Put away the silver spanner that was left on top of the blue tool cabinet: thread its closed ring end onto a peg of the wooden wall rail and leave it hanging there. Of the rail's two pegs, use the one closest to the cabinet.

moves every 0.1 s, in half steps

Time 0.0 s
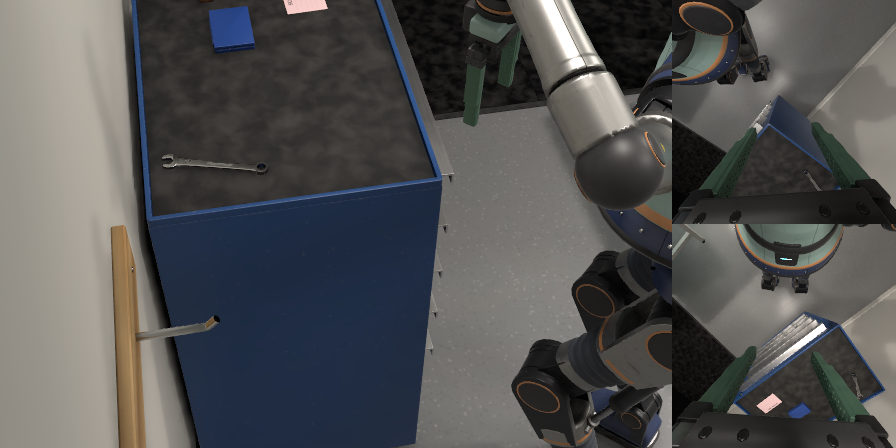C549 R572695566498600501444500417080e626668597 L548714488500600500442500419080e571681426

hold
L494506501503496503500
L485514501506492508500
L470530497513484515500
L453548491519476523500
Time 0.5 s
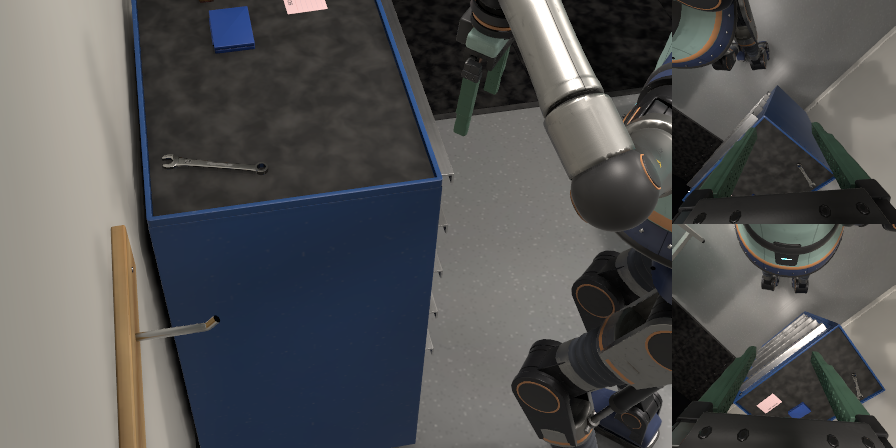C549 R572695566498600501444499417080e626668597 L543719488491599506450501414080e570686423

L440558484521474524500e484594455
L435562478520478521500e485602461
L441554480515484516500e479600476
L454538485508490510500e487570487
L458534488504492507500e511524488
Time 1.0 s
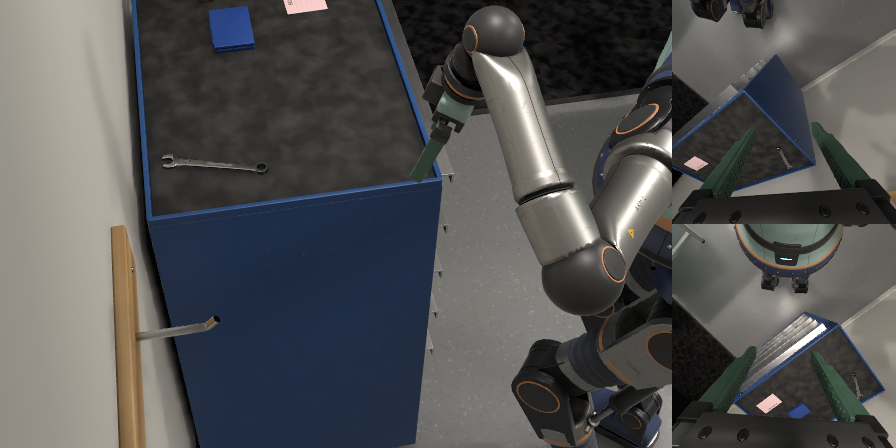C549 R572695566498600501444500417080e626668597 L527733484475595518463508407080e566711415

L449538490505492505500e526498486
L434548493505492503460
L416562499503492503460
L403568510503492503460
L399568527502492500500
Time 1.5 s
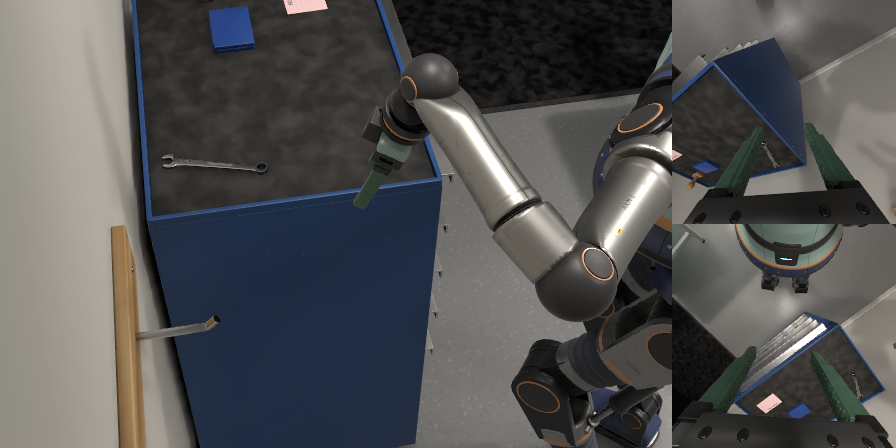C549 R572695566498600501444499417080e626668597 L506749484471594520470511405056e564715415

L401564538498492500500e402614567
L401562546496492501500
L405554555495492503500
L409550571496492501500
L412544578493490503500
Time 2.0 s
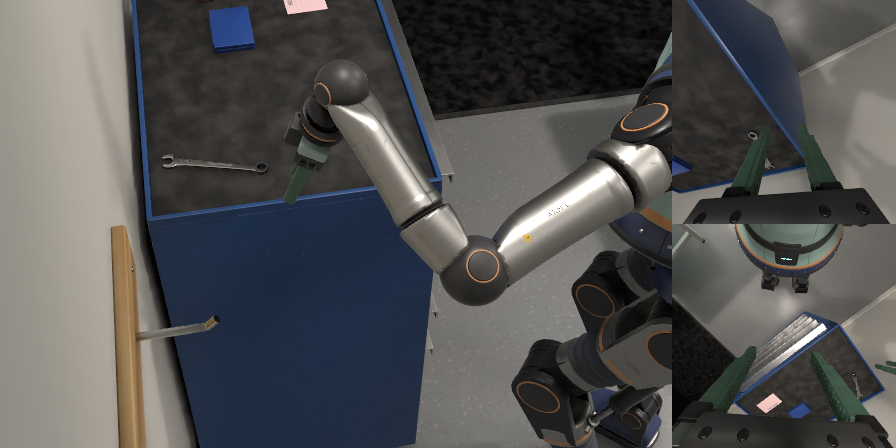C549 R572695566498600501444500417080e626668597 L480764499470594515477508403038e541740439

L413542582491490502500
L417536583493490504500
L423534582493490504500
L433530573493492504500
L448522555495494505500
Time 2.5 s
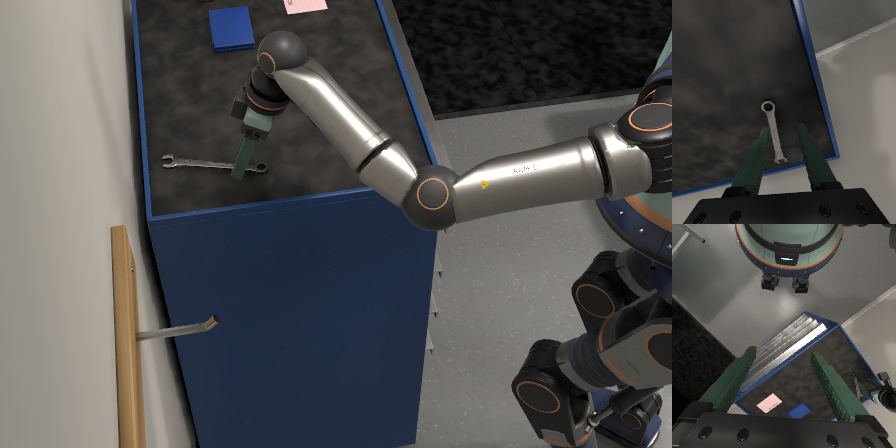C549 R572695566498600501444500417080e626668597 L459773519467594505485500401038e530740470

L465514537497496503500
L485508519
hold
L500502500
hold
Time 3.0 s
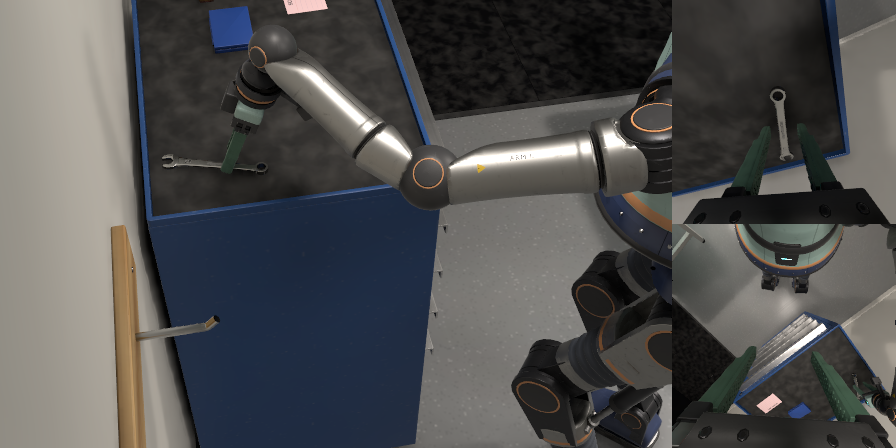C549 R572695566498600501444500417080e626668597 L455775523466594503486499401038e529738478

hold
L503510503500500500488
L503520505502500499500
L501524502
L501522502
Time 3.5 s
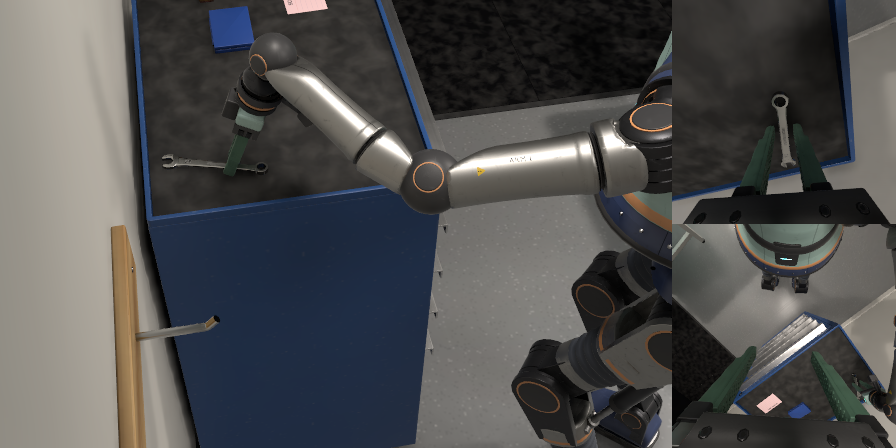C549 R572695566498600501444500417080e626668597 L456779523467594504486500401026e529740477

hold
L500504500
hold
L500502500500500500474
hold
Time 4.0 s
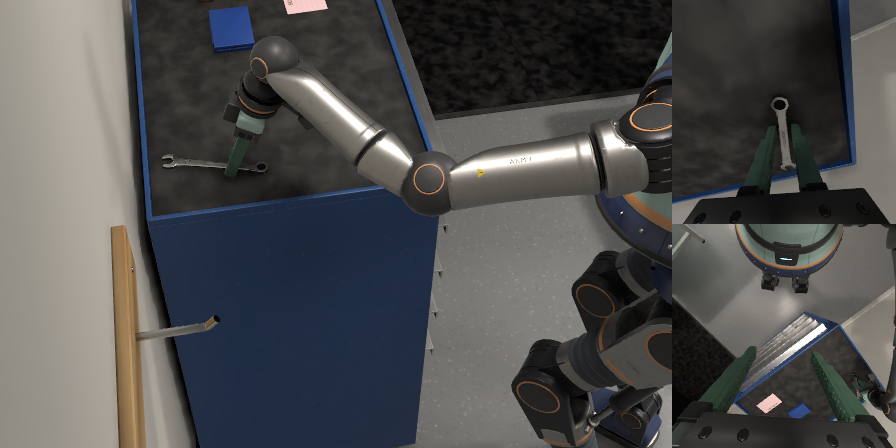C549 R572695566498600501444500417080e626668597 L456780523467594504486499401017e530741477

hold
hold
hold
hold
L500494500
L500480502
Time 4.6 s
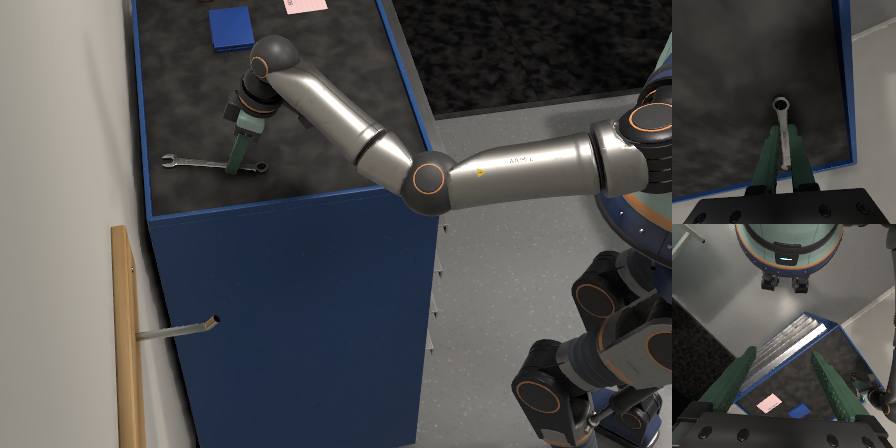C549 R572695566498600501444500417080e626668597 L456779524467594504486500401012e530741477

L500462502
L502450500
L502450500e497484512
L502460499e498488508
L500474500
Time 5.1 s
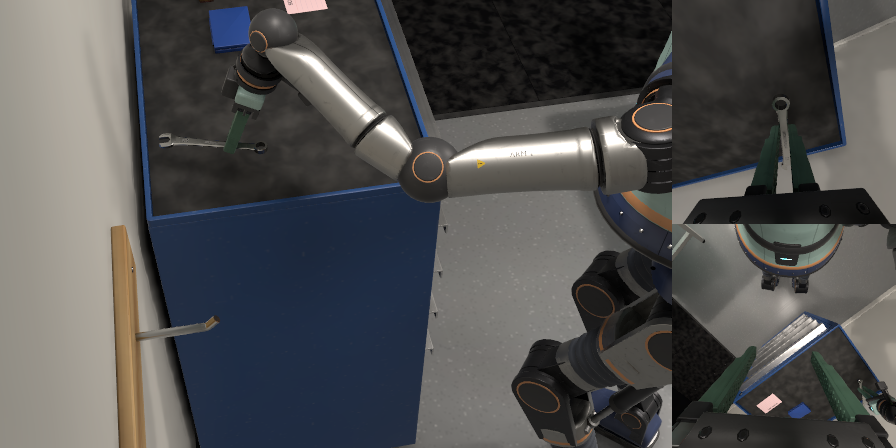C549 R572695566498600501444500417080e626668597 L456767524467594505486500401012e529736479

hold
L500498500
hold
hold
L509494490500492498500
L518488476499482494500
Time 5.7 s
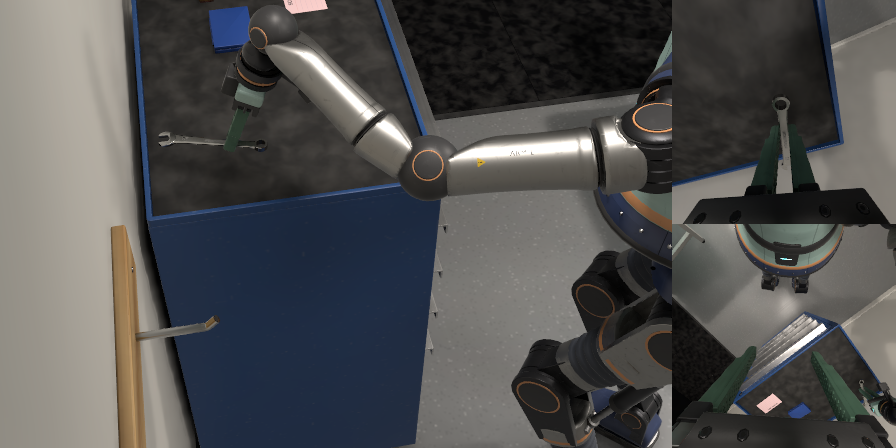C549 R572695566498600501444500417080e626668597 L457766523467594504489500401012e529735478

L531480456501472488500
L542474436502460482500e501488459
L551470422505450479500e503482443
L559468415508442477500e504472431
L557468417509438478500e508470430
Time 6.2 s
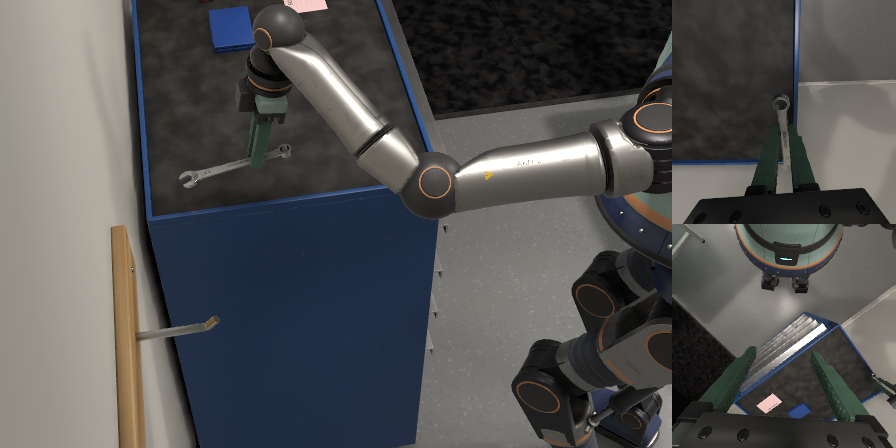C549 R572695566498600501444500417080e626668597 L467760508480598498522502403012e529731466

L550466419513438479500e512470431
L541466423514438483500e519472428
L535470422516436485500e524472426
Re502494500 L530474427517438488500e529480431
L526476426519438490500e532488434
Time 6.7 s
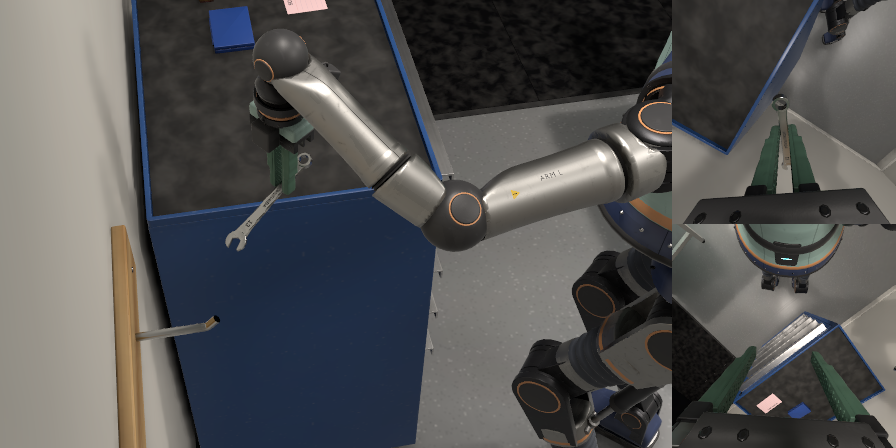C549 R572695566498600501444500417080e626667597 L479751485497600506578506437012e535724446

L521480427518436492500e534496436
L517478428517438496500
L513478429515436497500
L510478432515436499500
L505480435514436501500
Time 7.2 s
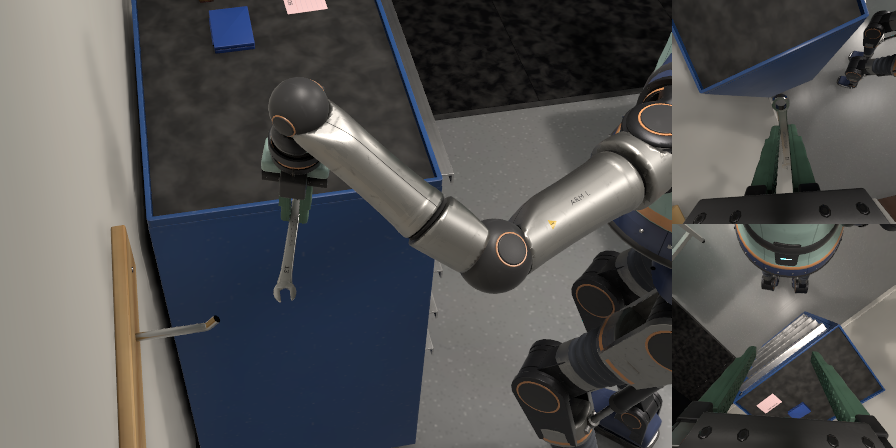C549 R572695566498600501444500417080e626668597 L483745465492598520599509494012e546723430

L501482436514436503500
L496484439513436505500
L494484437511436505500
L493486435509436504500
L491488434509436506500
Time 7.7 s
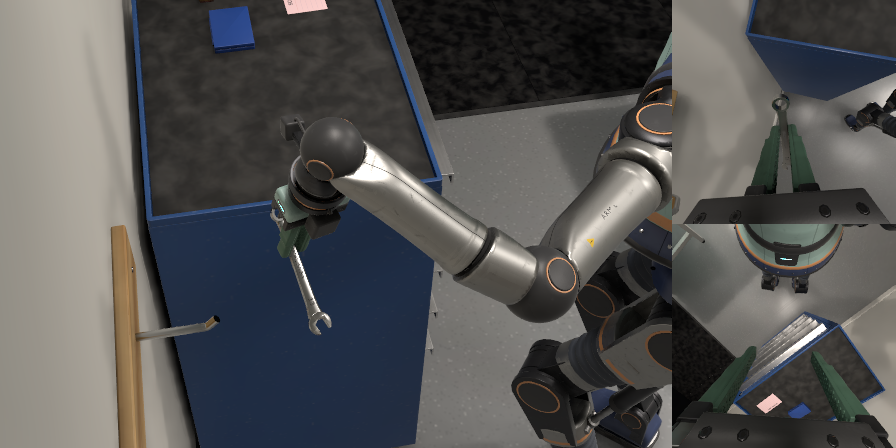C549 R572695566498600501444500417080e626668597 L482740447475595521584510553012e557722419

L493488435509434506500
L494488437507434506500
L494488439507436506500
L490488438507434506500
L490488440507434506500
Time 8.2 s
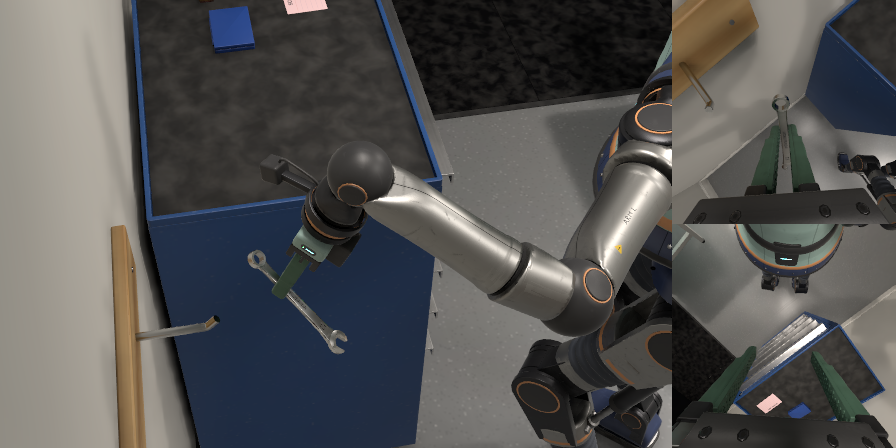C549 R572695566498600501444500417080e626668597 L481737429460592508536508593012e565720414

L491488442507436504500
L493488451507444504500
L495488460507452504500
L496492472505464503500
L498494483501476502500
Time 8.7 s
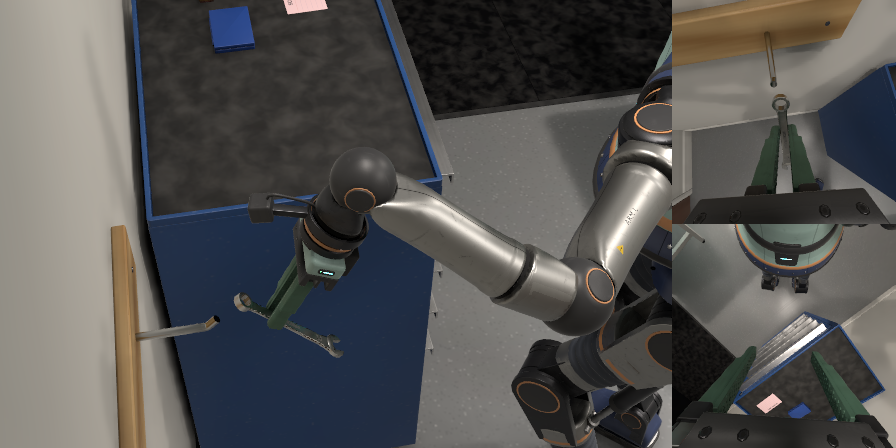C549 R572695566498600501444500417080e626668597 L479734416457590493488501599012e564720414

L500496492500488502500
hold
hold
hold
L488504499500502498500
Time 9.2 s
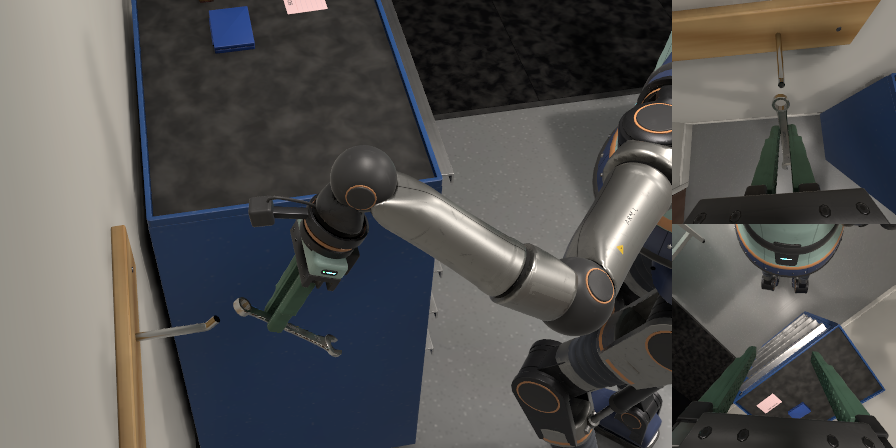C549 R572695566498600501444500417080e626668597 L479734415457590491483501598012e564720414

L476508498501502496500
L473512500
L478510499500500498500
L484510498
L486512499
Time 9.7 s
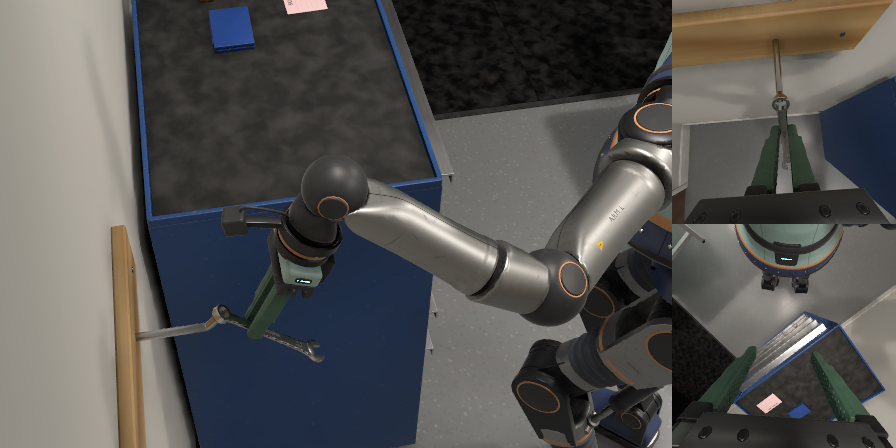C549 R572695566498600501444500417080e626668597 L473737414459591492483501599012e558721418

L486514497
L486514497
L488512497499500506500
L490510498497500512500
L490508498497500520500
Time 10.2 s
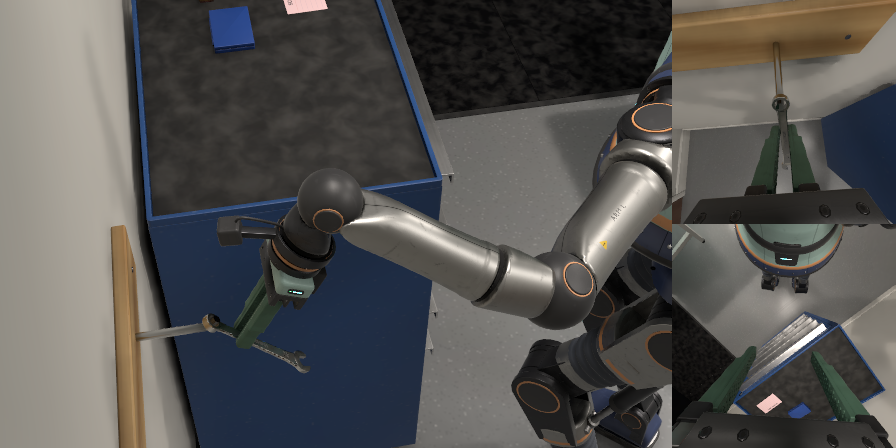C549 R572695566498600501444500417080e626668597 L470741413453588491483502599012e560721417

L488508499496500524500e549496468
L488508499496500524500
L488508499496500526500
L488508497496500526500
L490506498496502524500
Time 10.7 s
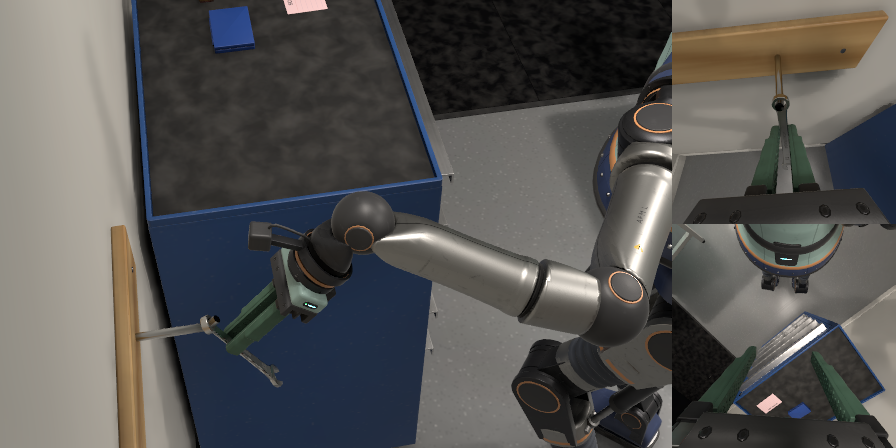C549 R572695566498600501444500417080e626668597 L466743413433573487483502598012e573719410

L488506497496502524500
L486506497496500524500
L484504496496500524500
L482504496496500524500
L484502496496500526500
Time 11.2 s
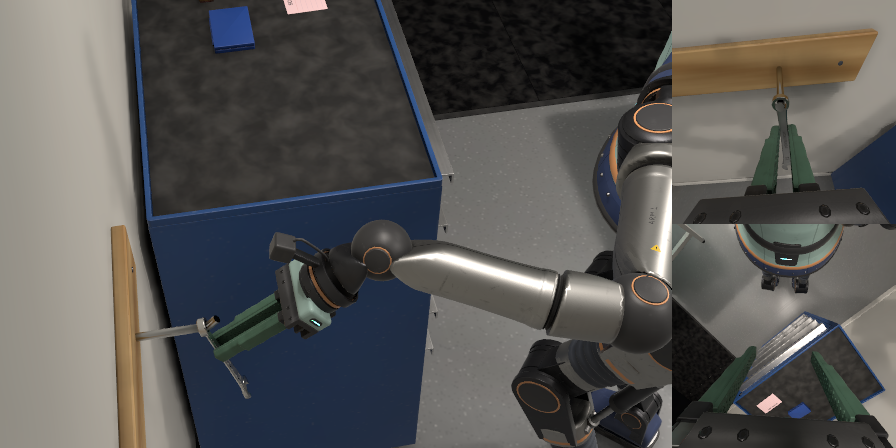C549 R572695566498600501444500417080e626668597 L462744412418555485482502598012e580719407

L484500496494500525500
L484500496495500519500
L482500500498500516500
L478498499499500512500
L472498495498500510500
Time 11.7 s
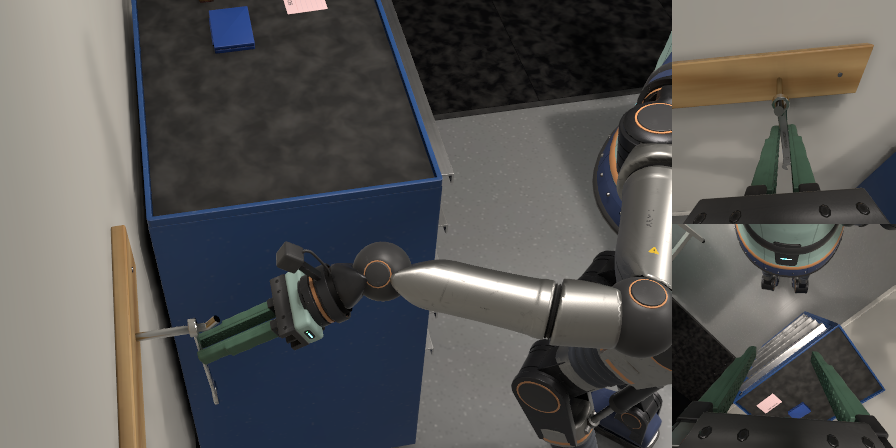C549 R572695566498600501444500417080e626668597 L458744411410541483482502598012e581720407

L470500495499500506500
L472504495499500504500
L484502496
hold
hold
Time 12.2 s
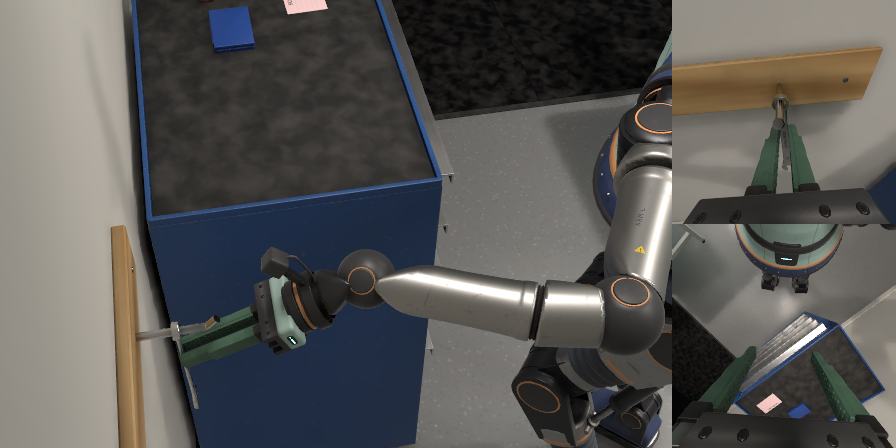C549 R572695566498600501444500417080e626668597 L452744410409538483482502598012e577721408

L500500500500500500519
hold
hold
hold
L502500500500500500540
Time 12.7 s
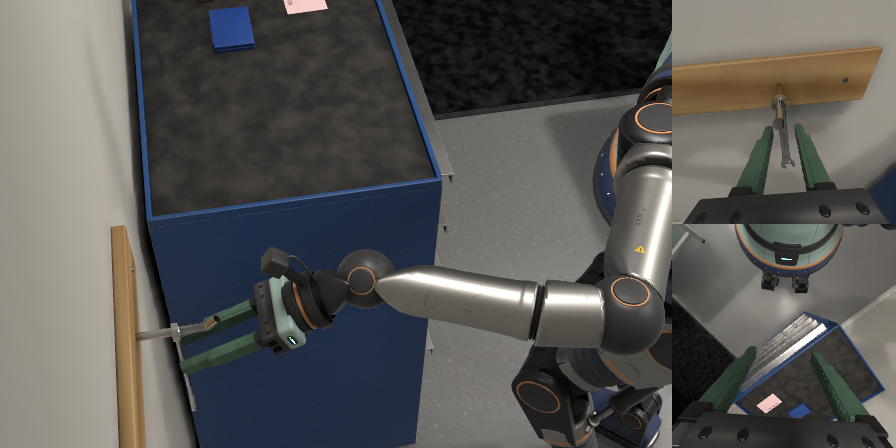C549 R572695566498600501444500417080e626668597 L452744410409538483482502598035e577721408

L516494504500500500540
L534486506500500500540
L553476511
L569472514
L571474515
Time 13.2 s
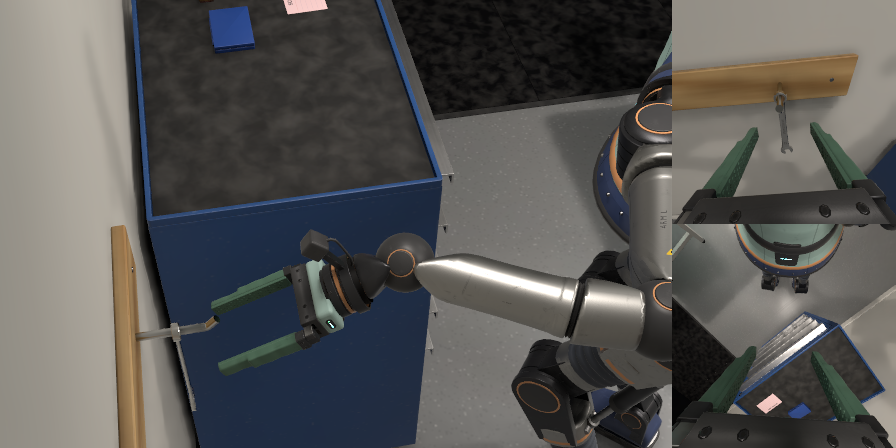C549 R572695566498600501444500417080e626668597 L465739413409538483482502598080e587719406

L567476514
L555482509
L542488506
L522494503
hold
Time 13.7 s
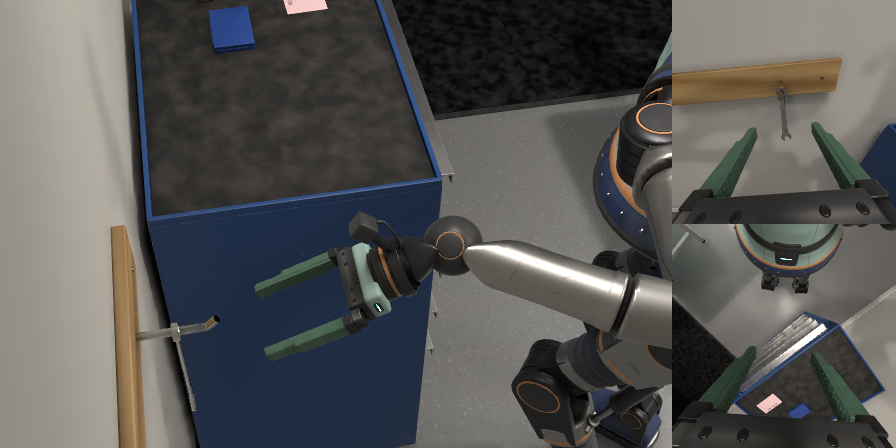C549 R572695566498600501444500417080e626668597 L476735415409538483482502598080e599718404

L500502500
hold
L500500500
hold
hold
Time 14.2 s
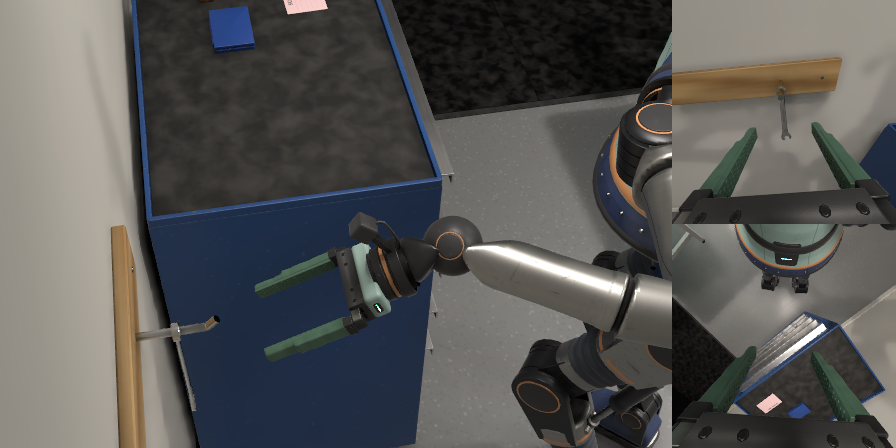C549 R572695566498600501444500417080e626668597 L476735415409538483482502598080e599718404

hold
hold
hold
hold
hold
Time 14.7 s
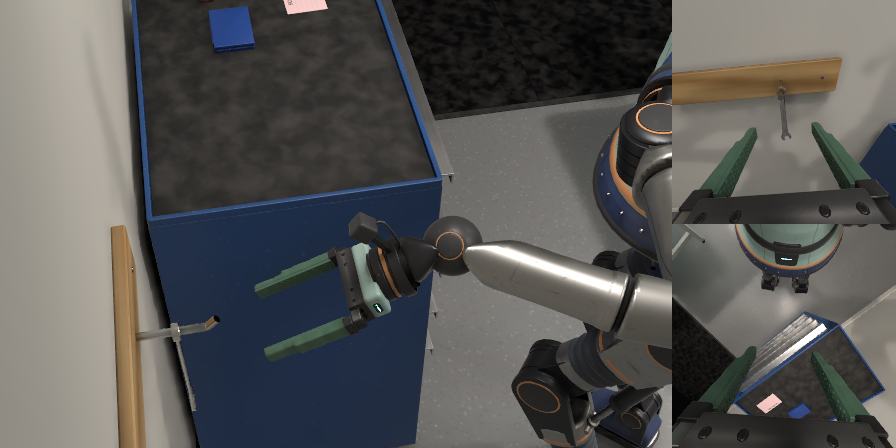C549 R572695566498600501444500417080e626668597 L476735415409538483482502598080e599718404

done
